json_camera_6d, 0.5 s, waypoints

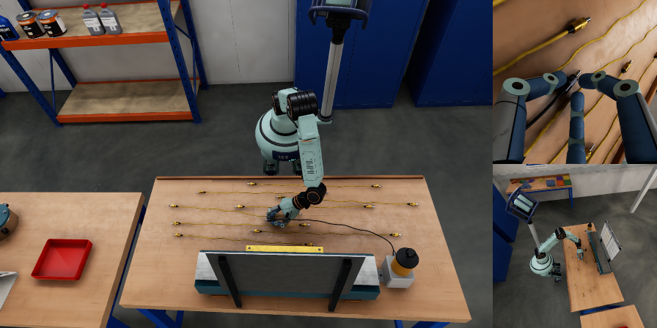R 111 237 1449, -65 49 58, -40 -87 29, 19, tips 0 -20 146, 12 7 144, -14 12 146. Base. Camera 1310, -10 -62 -78
{"arm": {"position": [0.111, 0.237, 1.449], "rotation": [-0.645, 0.049, -0.762, -0.403, -0.869, 0.285], "gripper": 0.019, "thumb": [0.000, -0.020, 0.146], "index": [0.012, 0.007, 0.144], "middle": [-0.014, 0.012, 0.146]}, "base": [0.000, 0.000, 0.000]}

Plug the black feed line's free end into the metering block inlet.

{"arm": {"position": [0.113, 0.236, 1.447], "rotation": [-0.535, -0.017, -0.845, -0.341, -0.910, 0.235], "gripper": 0.022, "thumb": [0.000, -0.019, 0.146], "index": [0.017, 0.009, 0.147], "middle": [-0.017, 0.010, 0.147]}, "base": [0.000, 0.000, 0.000]}
